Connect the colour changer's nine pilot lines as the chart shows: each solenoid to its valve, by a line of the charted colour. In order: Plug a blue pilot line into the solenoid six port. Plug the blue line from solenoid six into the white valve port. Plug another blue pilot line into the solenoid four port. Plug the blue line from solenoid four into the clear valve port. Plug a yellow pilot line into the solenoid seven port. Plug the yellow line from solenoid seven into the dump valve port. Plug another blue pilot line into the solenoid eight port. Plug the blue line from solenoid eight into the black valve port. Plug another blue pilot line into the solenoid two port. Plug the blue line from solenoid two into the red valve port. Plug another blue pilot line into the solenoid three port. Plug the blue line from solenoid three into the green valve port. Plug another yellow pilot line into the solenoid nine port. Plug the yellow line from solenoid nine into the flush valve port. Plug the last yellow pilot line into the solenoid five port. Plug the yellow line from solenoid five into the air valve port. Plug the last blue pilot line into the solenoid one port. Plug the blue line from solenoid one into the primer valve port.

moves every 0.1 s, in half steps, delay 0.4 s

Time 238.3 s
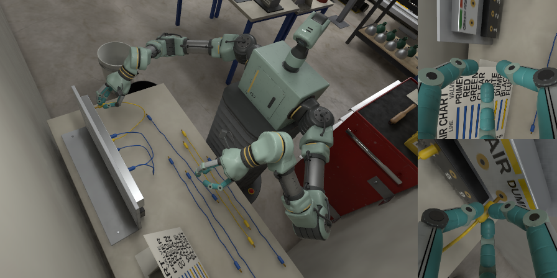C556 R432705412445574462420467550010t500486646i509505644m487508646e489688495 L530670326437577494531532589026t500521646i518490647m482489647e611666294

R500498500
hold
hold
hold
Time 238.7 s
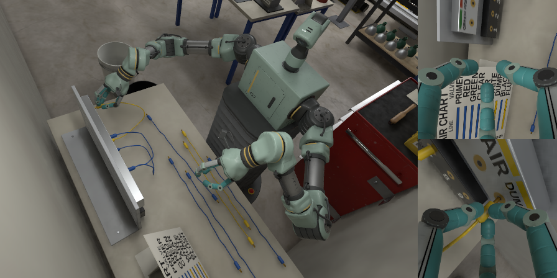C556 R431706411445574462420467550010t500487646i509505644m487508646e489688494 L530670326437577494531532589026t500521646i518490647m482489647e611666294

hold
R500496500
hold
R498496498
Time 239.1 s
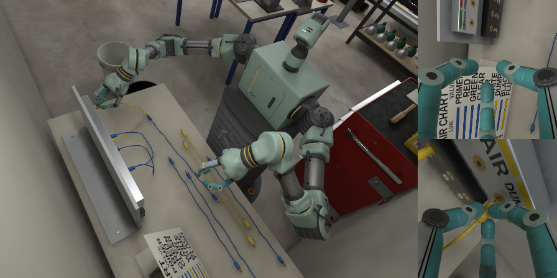C556 R430706411445574462420467550010t500487646i509505644m487508646e489688494 L530670326437577494531532589026t500521646i518490647m482489647e611666294

R498496496
hold
R498498498
hold
R500498500i499500500m504498499
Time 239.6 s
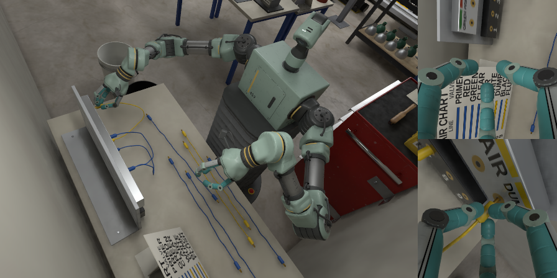C556 R430706411445574462420467550010t500487646i509505644m487508646e489688494 L530670326437577494531532589026t500521646i518490647m482489647e611666294

Rt500504498m505498498
Ri498499499m506497498
Rt500505498i498499499
Ri498499499m506496497
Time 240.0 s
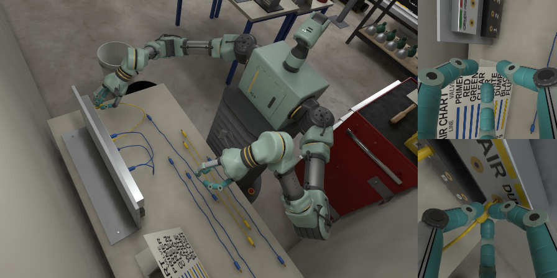C556 R430706411445574462420467550010t500487646i509505644m486508646e488688493 L530670326437577494531532589026t500521646i518490647m482489647e611666294

hold
Rt500502499m503498499
Rt500499500i501500500m500499500
Rt500498500i502501500m498501500
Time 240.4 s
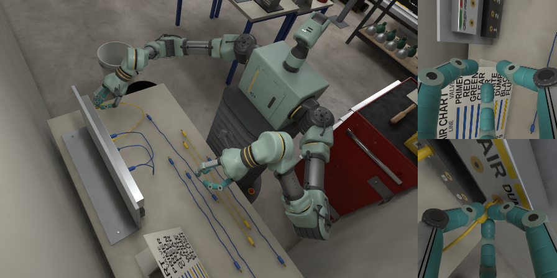C556 R430706411445574462420467550008t500487646i507504644m487509646e488688493 L530670326437577494531532589026t500521646i518490647m482489647e611666294

Rt500497500i504502501m497501500
R500496500t500496500i504503501m496502500
Rt500493500i508505501m494503500
Ri508505502m496502500
Rt500495501i507504502m497501500
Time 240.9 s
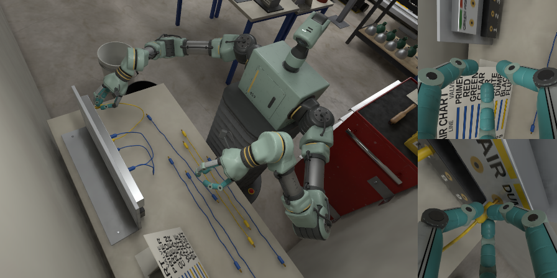C556 R430706411445574462420467550010t500486646i508504643m486509647e488688493 L530670326437577494531532589026t500521646i518490647m482489647e611666294

Ri505503502
hold
R504500501495500507500i504502501
R509504505488500518500i504502501
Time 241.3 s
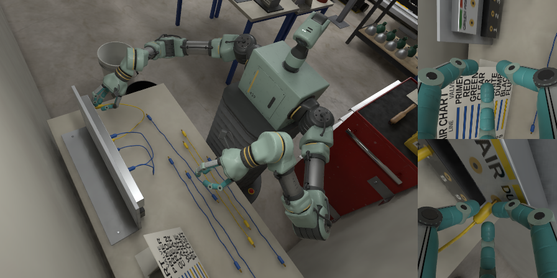C556 R429706410445574462420467550023t500480646i514508645m482511647e488688493 L530670326437577494531532589026t500521646i518490647m482489647e611666294

R513508508481502529500i504503501
R518510512476502537500i502502501
R520510512475500539500i500501500
R518510512473500542500i499499500
R517510510473500540500
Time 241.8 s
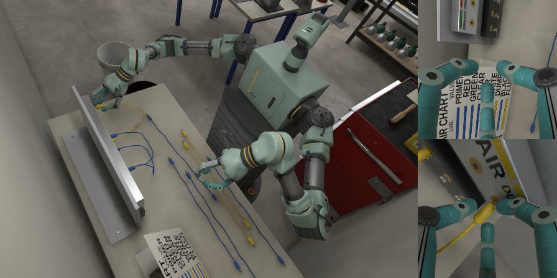C556 R430706410443572460421465551029t500477647i519511646m480512647e489689494 L530670325437577494531532589026t500521646i518490647m482489647e611666294

R517512508473500542500
R517510508478500535500
hold
hold
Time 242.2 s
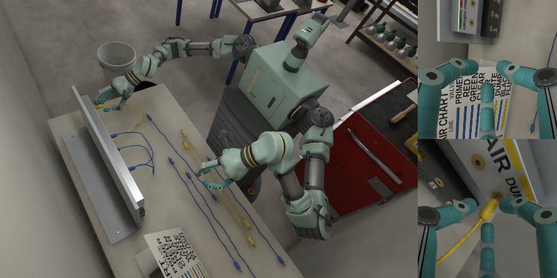C556 R431708412430553452429457556031t500477647i521512647m480512647e496697503 L530670326437577494531532589026t500521646i518490647m482489647e611666294

hold
hold
hold
R500494500t500505500i496498500m504498500
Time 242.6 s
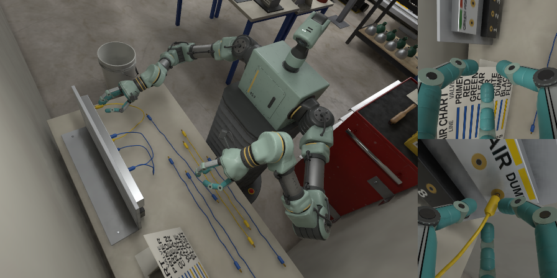C556 R433709413422533447438452562030t500477647i520511647m480512647e503706508 L530670326437577494531532589026t500521646i518490647m482489647e611666294

Rt500506500i495497500m504497500
Rt500506500m504497500
Rt500506500i495497500m505497500
R502496502t500506500i495497500m505497500
Rt500506500i495497500
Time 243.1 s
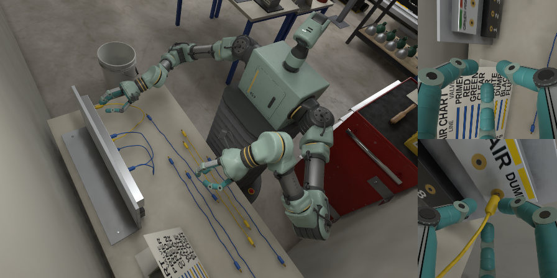C556 R433709413421531447439451562026t500479647i518511647m482511647e504707509 L530670326437577494531532589026t500521646i518490647m482489647e611666294

R502494502t500506500i495497500m505497500
R502492500t500506500i495497500m505497500
R502490500t500506500i495497500m505497500
R500490498t500502499i497498499m502499499
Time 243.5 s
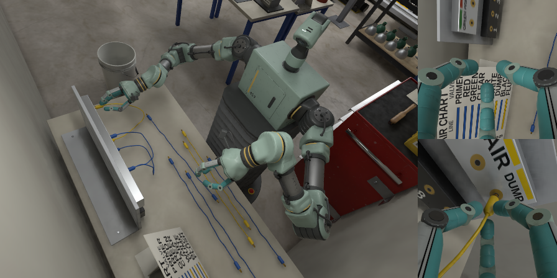C556 R433709413421531447439451562015t500486647i514508647m486508647e504707508 L530670326437577494531532589026t500521646i518490647m482489647e611666294

R498492496t500508496i490494495m510495495
R493494493t500509495i489494494m511494494
R491496491
R487498490i491495495
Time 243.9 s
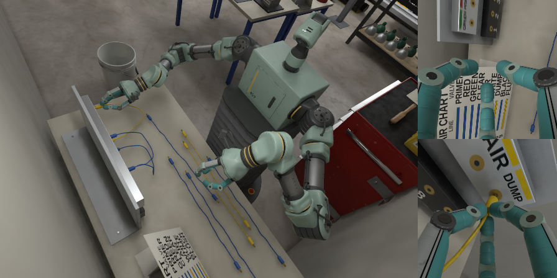C556 R434708413421531447439452562005t500491648i510506648m490506648e504707509 L530670326437577494531532589026t500521646i518490647m482489647e611666294

R487498490
R485498490
R482498488
R480500486
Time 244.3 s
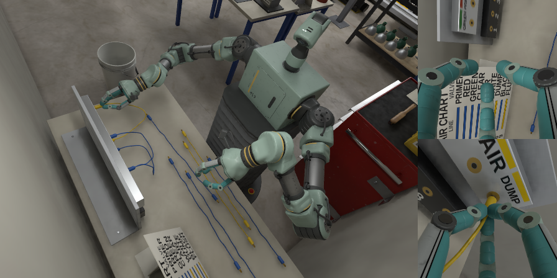C556 R433707412421531447439452562002t500492647i507504647m491505647e503706508 L530670326437577494531532589026t500521646i518490647m482489647e611666294

hold
hold
R491500495
R496498499
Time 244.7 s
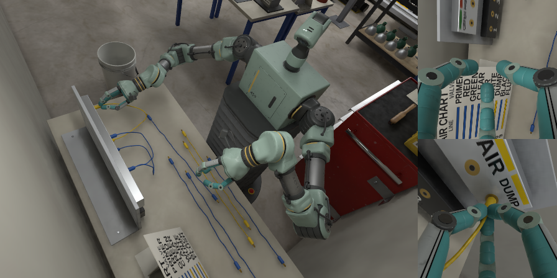C556 R432707411421531447439451562002t500492647i507504647m490505647e502707506 L530670326437577494531532589026t500521646i518490647m482489647e611667294

R500498500
R504498501
hold
hold
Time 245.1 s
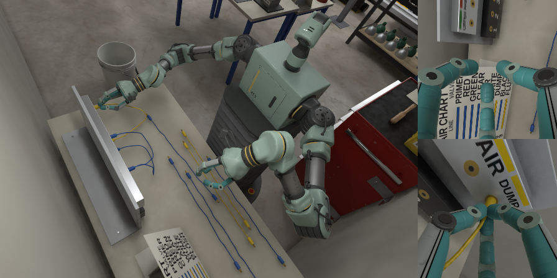C556 R431707411421531447439452562002t500492647i506504646m490505647e502707505 L530670326437577494531532589026t500521646i518490647m482489647e611667295

hold
R500498498m510495495
R502496500t500503498i497498498m505498497
R513490510t500494499i505503499m498502499
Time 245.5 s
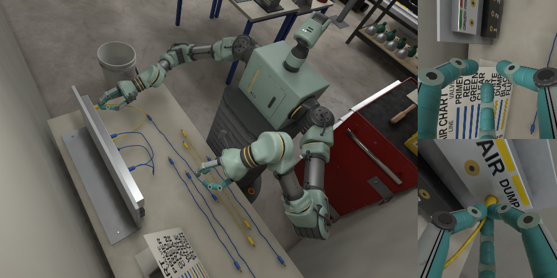C556 R431707411421531447439451562002t500492647i506504647m490505647e502707506 L530670325437577494531532589026t500521646i518490647m482489647e611667294

R531480522t500488499i511506500m492505499
R553460536t500487499i512507500m492505499e505478544
R570440546500496500500t500491500i509505501e505460558
R570418548500486496500t500497500e497426573
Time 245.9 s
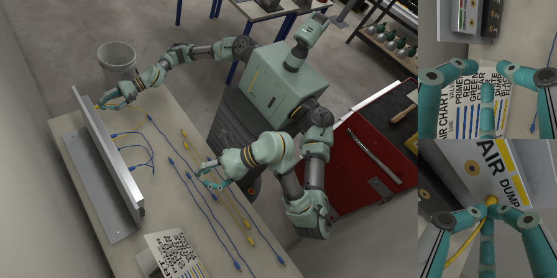C556 R432707411421531447439451562002t500491647i507504647m490505647e502707506 L530670326437577494531532589026t500521646i518490647m482489647e611667294

R564404542501474490500
R555404534502462486500
R551414524504456481500
R554426515506452481500
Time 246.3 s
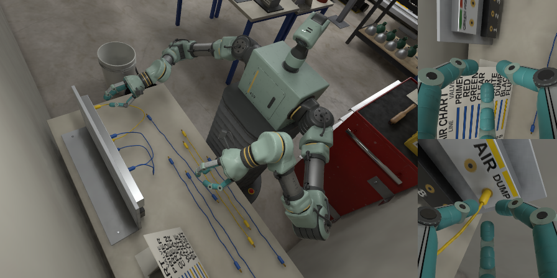C556 R439701417422531446438452562025t500479646i517510646m483510646e504704512 L530670326437577494531532589026t500521646i518490647m482489647e611666294

R559434505506452481500
R566444496506452481500
R571450487508452481500
R576456482508450483500
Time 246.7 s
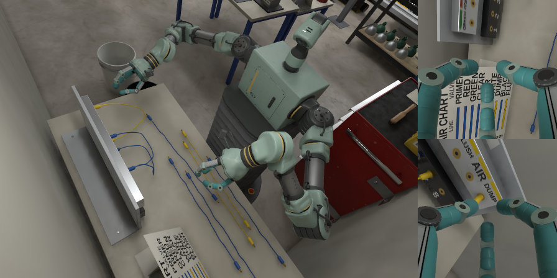C556 R448688421436537433424456548026t500479646i518511646m482511646e503687525 L530670326437577494531532589026t500521646i518490647m482489647e611667294

R578460478510450485500
R580464476510450485500
R581466472512450484500
R581468470514450486500
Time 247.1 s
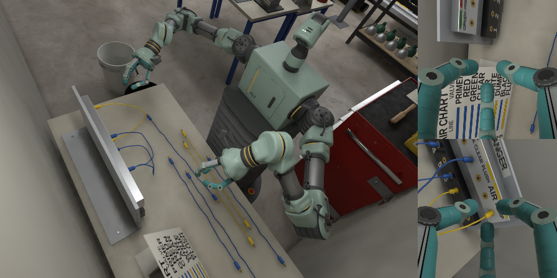C556 R459680420459546421410463525026t500479646i518511646m482511646e504674531 L530670326437577494531532589026t500521646i518490647m482489647e611667294

R581472470515452488500
R581474470515454490500
R583474472515458490500
R577476474511468493500
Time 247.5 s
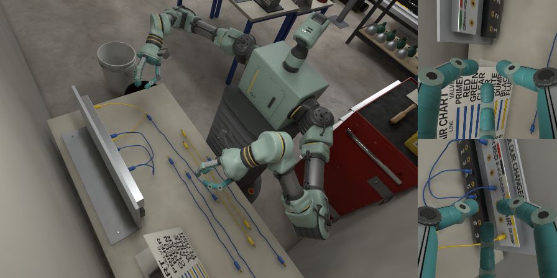C556 R472675416485553416405470498026t500479646i518511646m482511646e501671528 L530670326437577494531532589026t500521646i518490647m482489647e611667294

R568480479507480495500
R549488486
R527492493502496500500
R512496499
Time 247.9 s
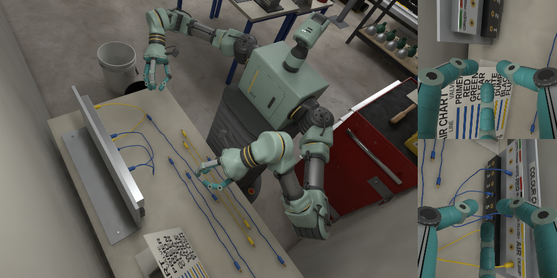C556 R486670411511560421407478470026t500479646i518511646m482511646e493670517 L530670326437577494531532589026t500521646i518490647m482489647e611666294

hold
hold
hold
B500494500
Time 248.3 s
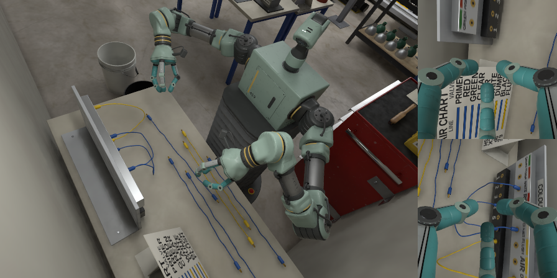C556 R492669409514561422408479466026t500479646i518511646m482511646e492669515 L530670326437577494531532589026t500521646i518490647m482489647e611666294

B500482500
B500469501
B499457501
B499448500
B499441500
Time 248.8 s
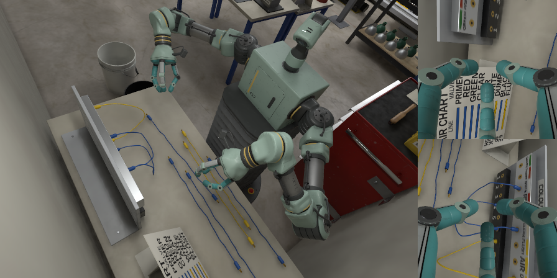C556 R492669410514562423408479466026t500479646i518511646m482511646e492668516 L530670326437577495531532590026t500521646i518490647m482489647e611666295

B499437501
B499436501
B499439501
B500445501
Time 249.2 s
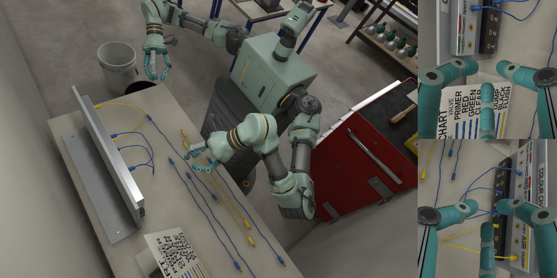C556 R481669426515562423408479466026t500479646i518511646m482511646e483669529 L519670342437577494531532589026t500521646i518490647m482489647e602666309

B500453501
B500463500
B499475500
hold
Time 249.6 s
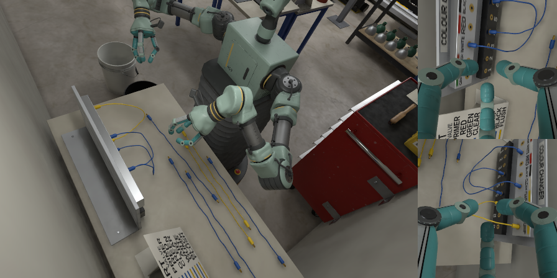C556 R467669447515561423409479466026t500479646i518511646m482511646e469668550 L506670364437577494531532590026t500521646i518490647m482489647e589667330

hold
hold
hold
hold
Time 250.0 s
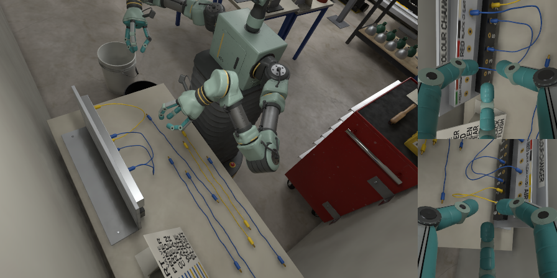C556 R459670459515561422408479465026t500479646i518511646m482511646e459668563 L498670375437577494531532590026t500521646i518490647m482489647e580667343

hold
hold
hold
hold
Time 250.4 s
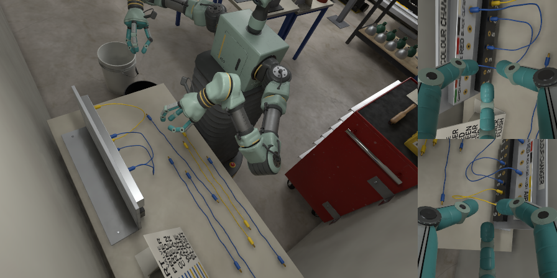C556 R461669457515562423409479465026t500479646i518511646m482511646e459668563 L499670373437577494531532590026t500521646i518490647m482489647e580667343

hold
hold
hold
hold
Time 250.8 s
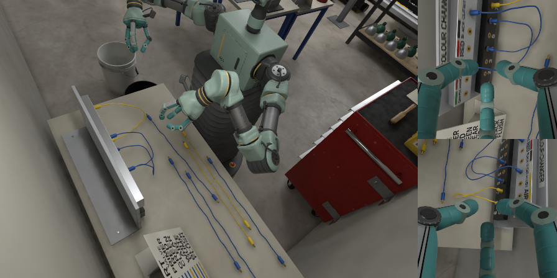C556 R460669458515561423409479465026t500479646i518511646m482511646e460668564 L498670375437577494531532590026t500521646i518490647m482489647e580666344

L514512496
L525530489500502500500
L540558479500512502500
L549578472500522504500e577600505
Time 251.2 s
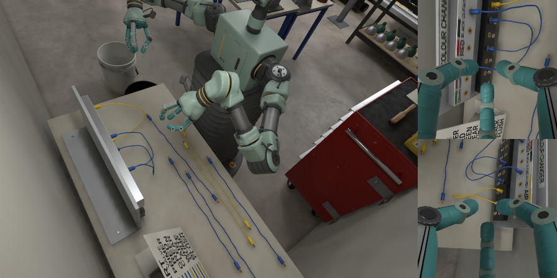C556 R460669458515562423409479465026t500479646i518511646m482511646e460668563 L499670374437577494531532590026t500521646i518490647m482489647e580666344

L550588468501534508500
L548590468499544510500
L542588469499548510500
L537588473501550510500e571604538
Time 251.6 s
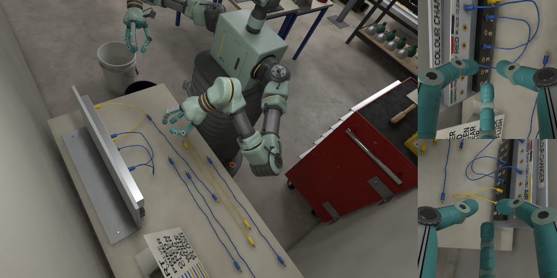C556 R460669458515562423409479465026t500479646i518511646m482511646e459668563 L502675373436577496533532589026t500521646i518490647m482489647e584670343

L531588476501550510500e554594542
L528590480503552510500e540588543
L524592483503552510500e527576541
L522594485503552510500e515568538
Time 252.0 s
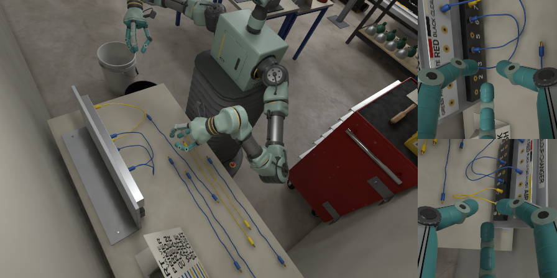C556 R460669458515562423409479465026t500479646i518511646m482511646e460669563 L509690368434574511551534579026t500521646i518490647m482489647e599688346

L517594488503550510500e500560536
L513594490503550510500e488550532
L509596493505550507500e475542527
L506596497505550507500e465534523
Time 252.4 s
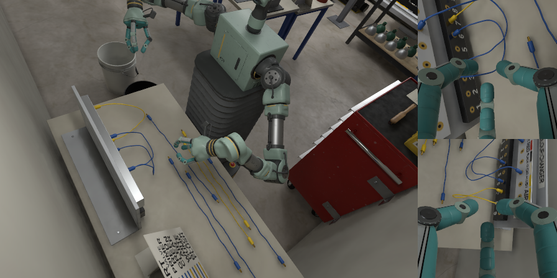C556 R460669458515562423409479465026t500479646i518511646m482511646e460668563 L513704365436570531569535563026t500521646i518490647m482489647e607702352

L502602502505546505500e457534524
L499602504505540505500e455534524
L499592506502528504500e463532525
L499574506502516502500e472528522
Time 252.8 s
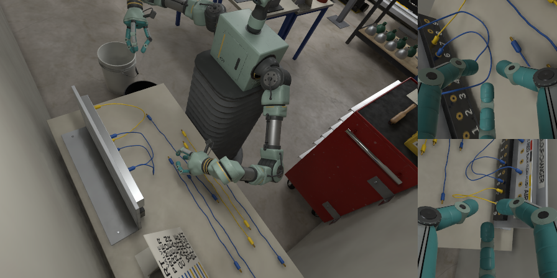C556 R460669458515562423409479465026t500479646i518511646m482511646e459668563 L515720364444566550582538543026t500521646i518490647m482489647e607711357

L501544506
hold
hold
hold
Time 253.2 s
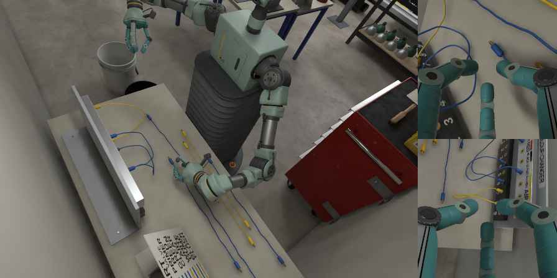C556 R460669458515562423409479465026t500479646i518511646m482511646e459669563 L515737364454563563588539525026t500521646i518490647m482489647e601718362

hold
L492502515
L479508529
L469520546
L462532553
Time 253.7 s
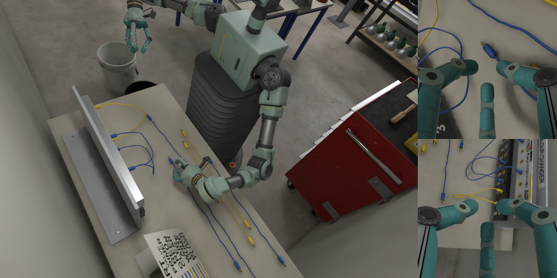C556 R460669458515562423409479465026t500479646i518511646m482511646e459669563 L515740365455563564589539524026t500521646i518490647m482489647e600719363

L466542551e466536538
L473546542e469534540
L483540528e476528533
L492532517
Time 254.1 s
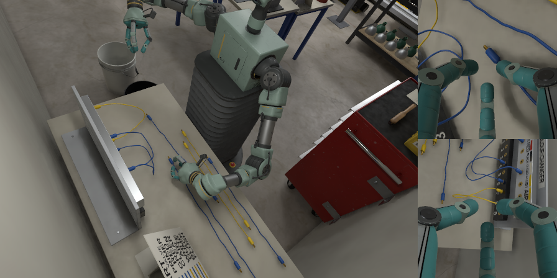C556 R460669458515562423409479465026t500479646i518511646m482511646e459669563 L512742369455563564589539524026t500521646i518490647m482489647e599721365

L497520510
hold
hold
Lt500502501
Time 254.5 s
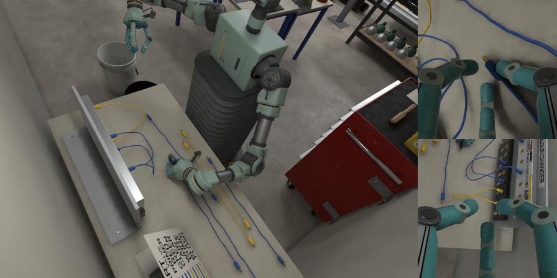C556 R460669458515562423409479465026t500479646i518511646m482511646e459668563 L507749375455563564589539524026t500521646i518490647m482489647e595726371

Lm499501500
Lt500503502
L500504502t500498501i495503500m503503500
L500508502t500497501
Lt500497501m503503500
Lt500497501i495502500m503503501
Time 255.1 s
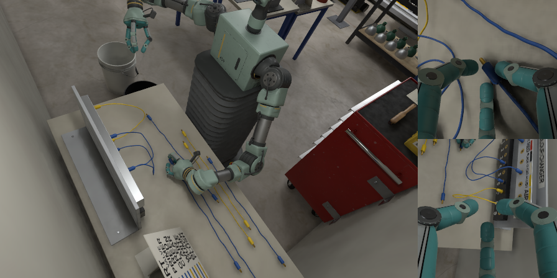C556 R460669458515562423409479465026t500479646i518511646m482511646e459669563 L507750376455563564589539525025t500519646i518490647m482489646e594728372

Lt500501501i498501499m500501500
Lt500499499i494503497m504504497
L502494502t500498498i494503496m505505496
L502474502t500496498i494504497m507506496
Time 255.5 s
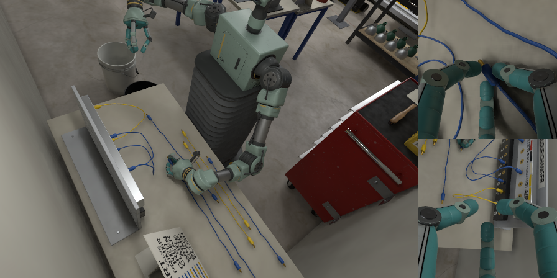C556 R460669458515562423409479465026t500479646i518511646m482511646e459669563 L507751376455562564589539524016t500515646i514492647m486491646e594728373

L500442504498498498500m506506497
L499408506494492497500t500498500i500500501m503504499e504468465
L492394513489482493500m501503500e502464464
L483398522484470488500i502499501e494466467
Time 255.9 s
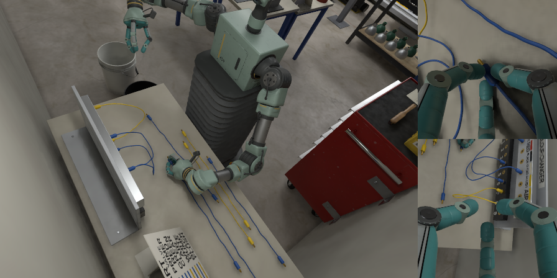C556 R460669458515562423409479465026t500479646i518511646m482511646e459669563 L507751376455563564589539524011t500513645i509495645m487491646e594728373

L472414532484462484500m501504499e480468472
L463434539484458482500e467474478
L455450542484456482500e454476484
L451464542486454482500e440476489
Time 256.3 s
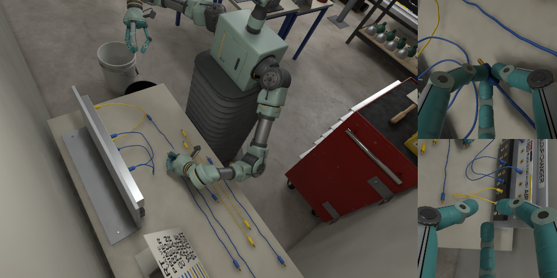C556 R460669458515562423409479465026t500479646i518511646m482511646e459668563 L506740377454565560589538527009t500514646i507496644m488491646e595724368

L447472545488452481500e431478496
L446478549490452483500e422478502
L442484552492452485500e414480509
L442486554494450487500e409482515
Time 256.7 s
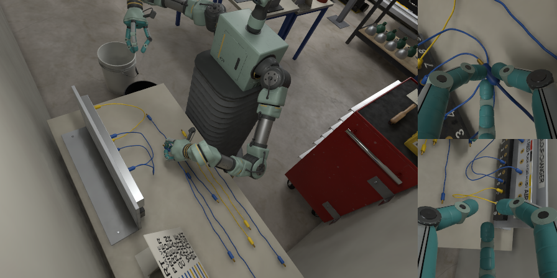C556 R460669458515562423409479465026t500479646i518511646m482511646e459669563 L501729382450575543585533542010t500514646i508496645m487492646e591719364

L440488554497448490500
L441490558497448494500
L439492558500448498500
L438492556500448502500
